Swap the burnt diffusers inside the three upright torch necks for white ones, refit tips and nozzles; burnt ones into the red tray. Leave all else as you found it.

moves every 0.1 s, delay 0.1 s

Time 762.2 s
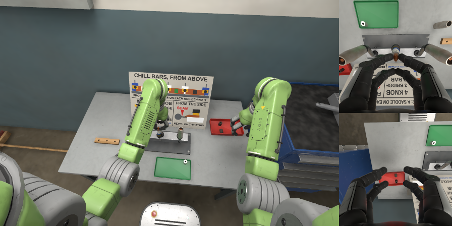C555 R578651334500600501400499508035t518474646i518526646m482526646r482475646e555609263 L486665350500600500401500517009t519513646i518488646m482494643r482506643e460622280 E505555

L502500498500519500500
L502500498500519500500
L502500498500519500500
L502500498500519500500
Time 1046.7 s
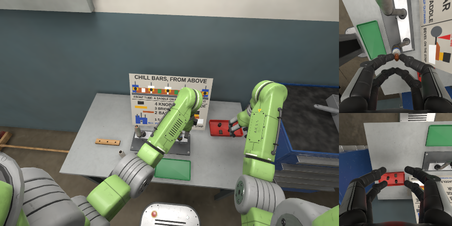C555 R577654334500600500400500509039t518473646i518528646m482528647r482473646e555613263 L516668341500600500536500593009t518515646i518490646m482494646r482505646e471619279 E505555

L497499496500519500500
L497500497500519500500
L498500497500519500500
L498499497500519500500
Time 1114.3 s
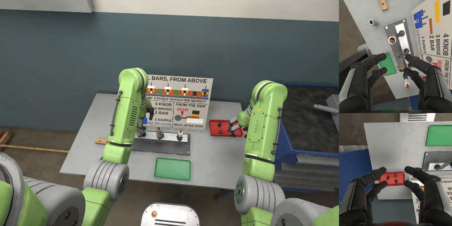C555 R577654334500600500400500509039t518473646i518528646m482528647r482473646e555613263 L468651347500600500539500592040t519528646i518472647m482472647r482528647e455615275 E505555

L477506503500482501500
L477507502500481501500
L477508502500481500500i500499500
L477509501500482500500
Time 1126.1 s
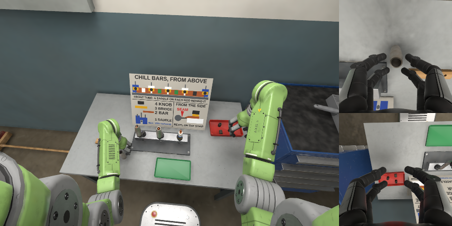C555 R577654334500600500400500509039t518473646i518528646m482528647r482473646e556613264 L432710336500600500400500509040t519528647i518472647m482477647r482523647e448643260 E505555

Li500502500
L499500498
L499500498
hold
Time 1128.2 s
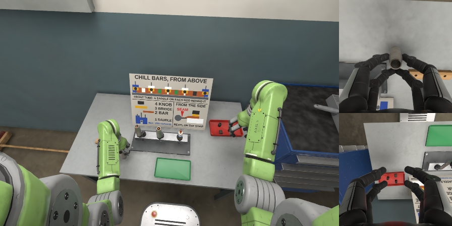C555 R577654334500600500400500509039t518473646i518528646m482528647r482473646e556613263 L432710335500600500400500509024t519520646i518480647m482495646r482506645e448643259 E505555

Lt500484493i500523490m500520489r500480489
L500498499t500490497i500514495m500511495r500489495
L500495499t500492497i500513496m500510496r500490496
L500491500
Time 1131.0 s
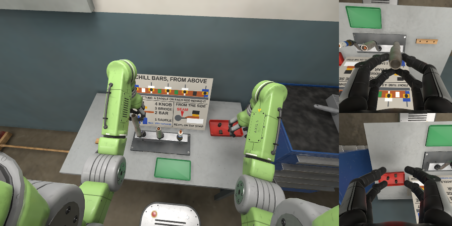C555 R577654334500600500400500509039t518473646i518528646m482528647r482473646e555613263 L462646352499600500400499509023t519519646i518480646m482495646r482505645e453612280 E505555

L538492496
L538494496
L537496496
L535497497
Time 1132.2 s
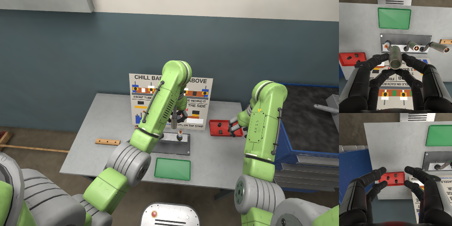C555 R577654334500600500400500509039t518473646i518528646m482528647r482473646e555613263 L505645349499600500400499509023t519519646i518480646m482495646r482505645e469610285 E505555

L516506498
L512507498
L507507498
L503507498
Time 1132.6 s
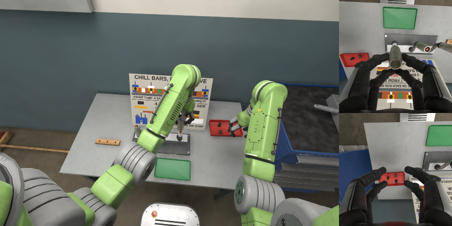C555 R577654334500600500400500509039t518473646i518528646m482528647r482473646e555613263 L512649348499600500400499509023t519519646i518480646m482495646r482505645e473613287 E505555

hold
hold
L499499499
hold
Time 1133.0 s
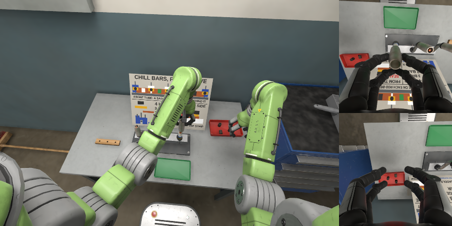C555 R577654334500600500400500509039t518473646i518528646m482528647r482473646e555613263 L513650348500600500400500509023t519519646i518480646m482495646r482505645e474615287 E505555

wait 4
L498499499
hold
hold
hold
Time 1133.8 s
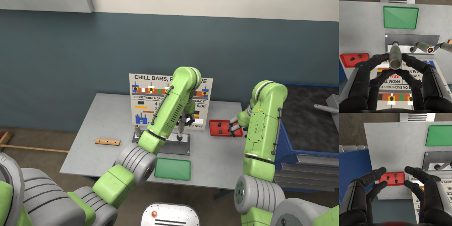C555 R577654334500600500400500509039t518473646i518528646m482528647r482473646e555613263 L513650348500600500400500509023t519519646i518480646m482495646r482505645e474615287 E505555

hold
L499500498i501527488r500477487
L499501498i501527488
L498502498i501527488
L498503498i501527488
L499504498i501527488
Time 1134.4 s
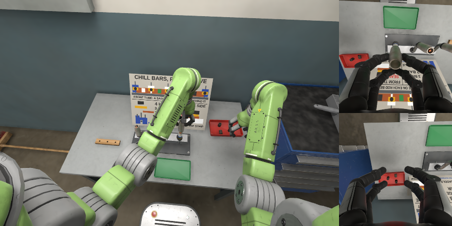C555 R577654334500600500400500509039t518473646i518528646m482528647r482473646e555613263 L513651348500600500400500509023t519519646i518480646m482495646r482505645e473616286 E505555

L499505499i501527488
L499505499i501527488
L499505499i501527488
L499504499i502527488
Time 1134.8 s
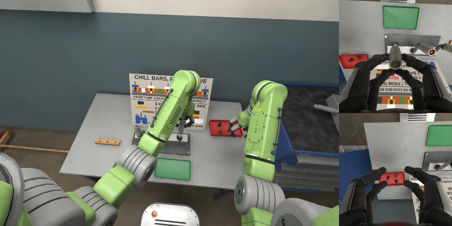C555 R577654334500600500400500509039t518473646i518528646m482528647r482473646e555613263 L513654348500600500400500509023t519519646i518480646m482495646r482505645e473617286 E505555

L499505499i502527488
L499506498i502527488
L499506498i502527488
L499505499i502527488
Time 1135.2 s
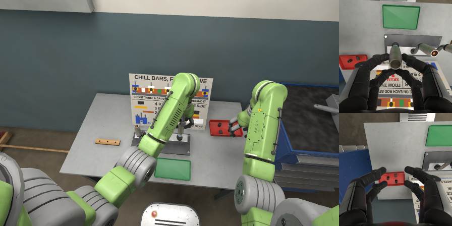C555 R577654334500600500400500509039t518473646i518528646m482528647r482473646e555613263 L513657347500600500400500509023t519519646i518480646m482495646r482505645e473619286 E505555

L499504499i502527488
L499504499i502527488
L499504499i502527488
L499504499i502527488
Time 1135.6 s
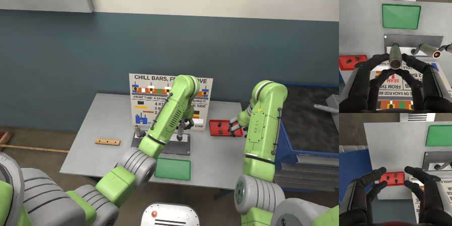C555 R577654334500600500400500509039t518473646i518528646m482528647r482473646e555613263 L513659348500600500400500509023t519519646i518480646m482495646r482505645e473621286 E505555

L499504499i502527488
L499504499i502527488
L499504499i502527488
L499505499i502527488
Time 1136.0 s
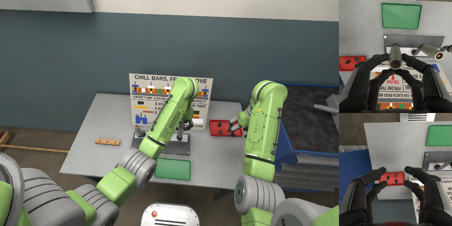C555 R577654334500600500400500509039t518473646i518528646m482528647r482473646e555613263 L513661348500600500400500509023t519519646i518480646m482495646r482505645e473622285 E505555

L500505498i502527488
L499505499i502527488
L499505499i502527488
L499505499i502527488
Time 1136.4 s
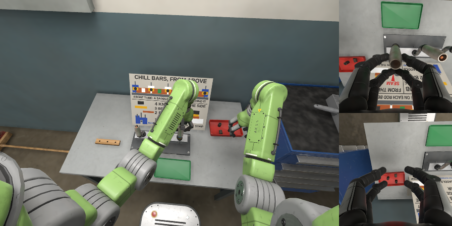C555 R577654334500600500400500509039t518473646i518528646m482528647r482473646e555613263 L513664348500600500400500509023t519519646i518480646m482495646r482505645e473624285 E505555

L499504499i502527488
L499505499i502527488
L499505499t499482492i502527488
L499499499i502526489
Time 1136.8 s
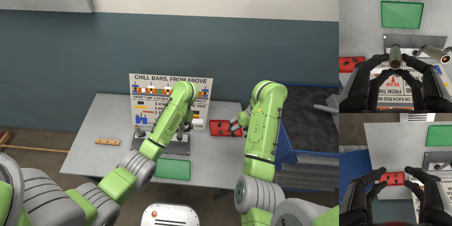C555 R577654334500600500400500509039t518473646i518528646m482528647r482473646e555613264 L513666348500600500400500509023t519518646i518480646m482495646r482505645e473625285 E505555

Li502526489
Li502527489
Li502526489
Li502527489
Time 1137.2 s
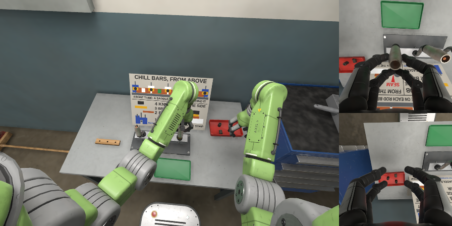C555 R577654334500600500400500509039t518473646i518528646m482528647r482473646e555613263 L513665348500600500400500509023t518518646i518480646m482495646r482505645e473625285 E505555

Li502527489
Li502527489
L498499499501500499500i502527489
L498499499503500499500i502527489
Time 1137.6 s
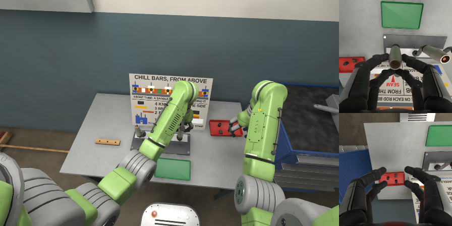C555 R577654334500600500400500509039t518473646i518528646m482528647r482473646e555613263 L513665348500600500400500509023t518518646i518480646m482495646r482505645e473625285 E505555

L498499499503500500500i502527488
L498498498503500500500i502527488
L499498498i501527488
L499500498i501527488
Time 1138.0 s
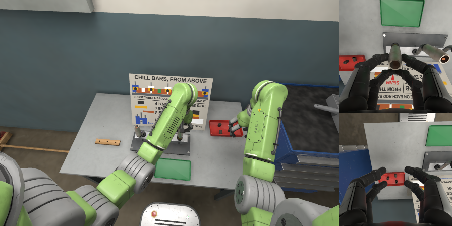C555 R577654334500600500400500509039t518473646i518528646m482528647r482473646e555613263 L512665347501600504400500509023t518518646i518480646m482495646r482505645e471626283 E505555

L499501499i501527488
L499502499i501527488
L499502499
L499502499
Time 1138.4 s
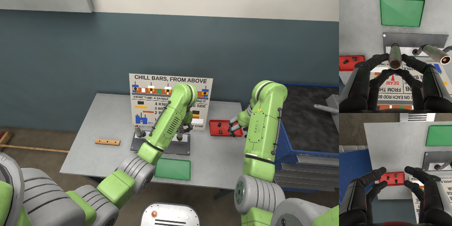C555 R577654334500600500400500509039t518473646i518528646m482528647r482473646e555613263 L512666347501600504400500509023t518518646i518480646m482495646r482505645e471627283 E505555

L499502499
L499503499
L499504499
L499504499
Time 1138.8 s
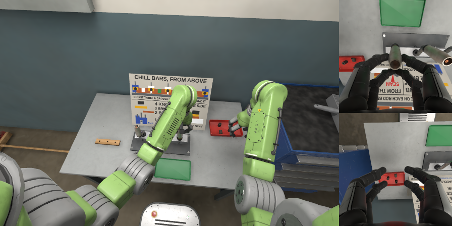C555 R577654334500600500400500509039t518473646i518528646m482528647r482473646e555613263 L512668347501600504400500509023t518518646i518480646m482495646r482505645e471627282 E505555

L499503499
L500503499
L500502499
L499502499
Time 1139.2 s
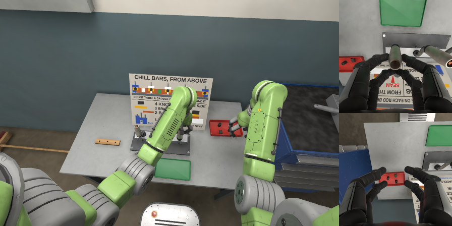C555 R577654334500600500400500509039t518473646i518528646m482528647r482473646e555613263 L512669348501600504400500509023t518518646i518480646m482495646r482505645e471628282 E505555

hold
L499502499
hold
hold
hold
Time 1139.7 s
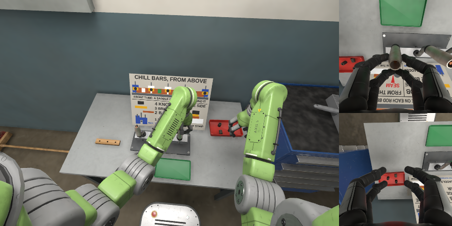C555 R577654334500600500400500509039t518473646i518528646m482528647r482473646e555613263 L513670348501600504400500509023t518518646i518480646m482495646r482505645e471628282 E505555

Lt501477490i500535483m500530480r500470481
Lt501468482i500546470m500541466r500460467
Lt500467481i500547469r500459466
Lm500541465
hold
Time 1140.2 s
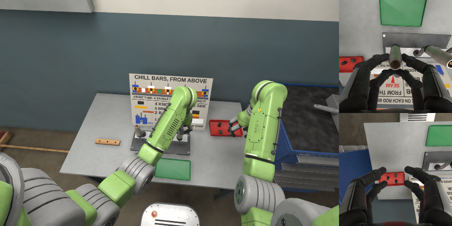C555 R577654334500600500400500509039t518473646i518528646m482528647r482473646e555613263 L512670348501600504400500509022t519518646i518480646m482496645r482505645e471628282 E505555

hold
L499502498
hold
L499503499
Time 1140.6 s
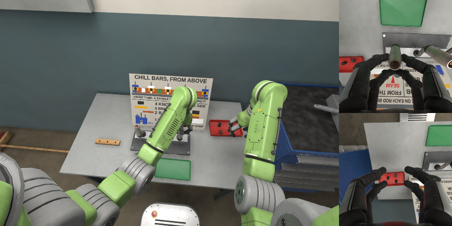C555 R577654334500600500400500509039t518473646i518528646m482528647r482473646e555613263 L513670348501600504400500509021t518517646i518480646m482496645r482505645e471628282 E505555

L498504499
L498503499
hold
L499502499
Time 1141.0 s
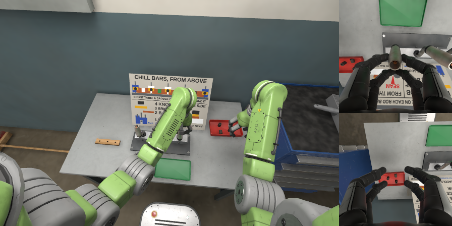C555 R577654334500600500400500509039t518473646i518528646m482528647r482473646e555613263 L512671348501600504400500509021t518517646i518480646m482496645r482505645e471628282 E505555

L498503499
L498503499
L498504499
hold
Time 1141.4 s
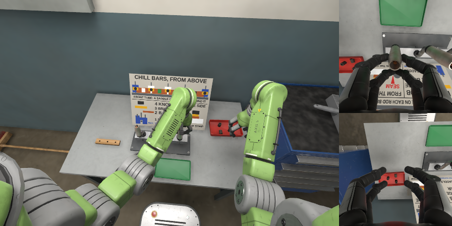C555 R577654334500600500400500509039t518473646i518528646m482528647r482473646e555613264 L512671348501600504400500509021t518517645i518480646m482496645r482505645e471629283 E505555

L499505498
hold
L499506498
L498506498
L498507497
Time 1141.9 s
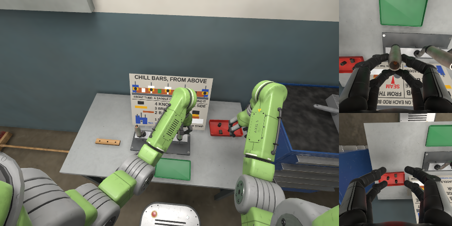C555 R577654334500600500400500509039t518473646i518528646m482528647r482473646e555613264 L513672348501600504400500509021t518517645i518480646m482496645r482505645e471629283 E505555

hold
L498507498
L498508498
hold
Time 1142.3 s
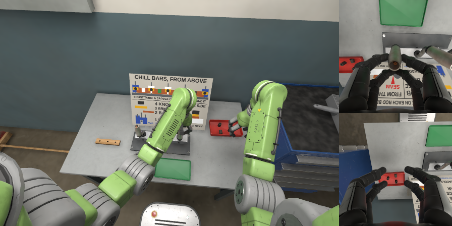C555 R577654334500600500400500509039t518473646i518528646m482528647r482473646e555613264 L513672348501600504400500509021t518517645i518480646m482496645r482505645e471629283 E505555

L498508498
hold
hold
hold
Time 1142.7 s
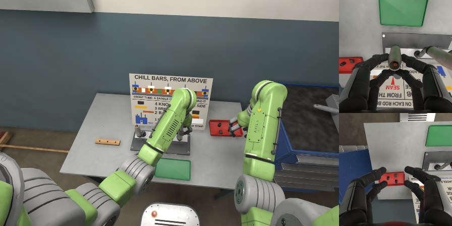C555 R577654334500600500400500509039t518473646i518528646m482528647r482473646e555613264 L513673348501600504400500509021t518517645i518480646m482496645r482505645e471629283 E505555

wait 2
L499504498t501469483i499547469m500541466
L498503498i499547469
L498502499i499547469
Li499547469
L499500498i499547469
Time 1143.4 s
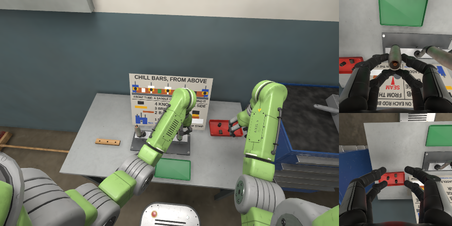C555 R577654334500600500400500509039t518473646i518528646m482528647r482473646e555613264 L512673348501600504400500509021t519517645i518480646m482496645r482505645e471629282 E505555

L499499498i499547469
L498499499i499547469
Li499547469
L498498498i499547469
Li499547469
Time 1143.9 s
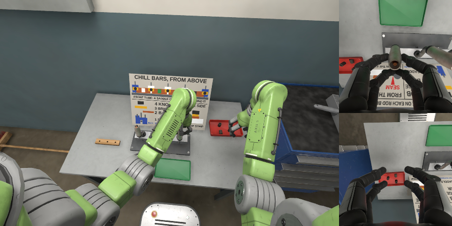C555 R577654334500600500400500509039t518473646i518528646m482528647r482473646e555613263 L512672348501600504400500509021t519517645i518480646m482496645r482505645e471629282 E505555

Li499547469
L499499499i499547468
hold
hold
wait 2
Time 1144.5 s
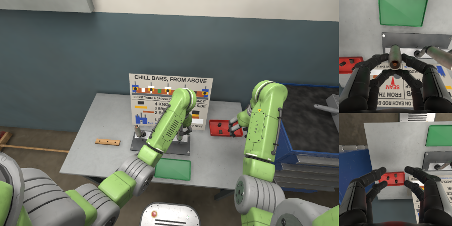C555 R577654334500600500400500509039t518473646i518528646m482528647r482473646e555613263 L512672348501600504400500509021t519517645i518480646m482496645r482505645e471629282 E505555

L498498499
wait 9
L499499498t500483493i499527488m500524486r500476486
Lt500501500i500501500m500501500r500499500
L498496499i500499500m500499500r500501500
L498492499t500501500i500499500r500501500
L498488499t500501499i500500499m500499499r500501499
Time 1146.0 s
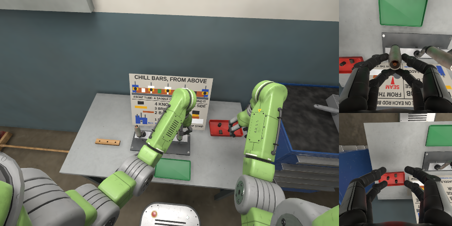C555 R577654334500600500400500509039t518473646i518528646m482528647r482473646e555613263 L512672348501600504400500509026t519519646i518478647m482494646r482507646e471629282 E505555

L499484499t500500499i500502499m500501499r500499499
L498482499499500500500t500505500i500497499m500494500r500506500
L496480499t500512501i500490500m500481501r500519501
L492479500t500516501i500485500m500475501r500524501
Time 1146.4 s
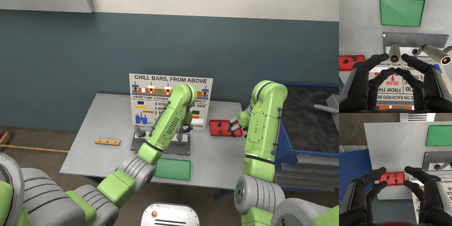C555 R577654334500600500400500509039t518473646i518528646m482528647r482473646e555613263 L512666348501600504400500509028t519521645i518477646m482492645r482508645e471627283 E505555

L488478501t500502501i500499501m500489501r500510501
L483479502499500500500t500502500i500498500m500493500r500507500
L478481501t500503500i500497500m500494500r500506500
L474485501t500504500i500497500
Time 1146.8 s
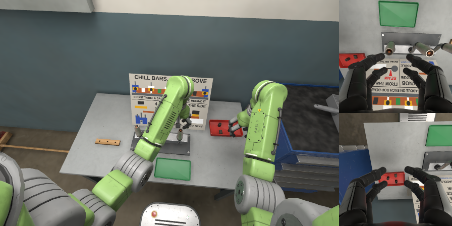C555 R577654334500600500400500509039t518473646i518528646m482528647r482473646e555613263 L507656348501600503400501509046t519530647i518469647m482473647r482527647e470622284 E505555

L471489501499500501500t499500500i500499500m500496500
L470492501t500498500i500502500r500501500
L469494501
L468496501
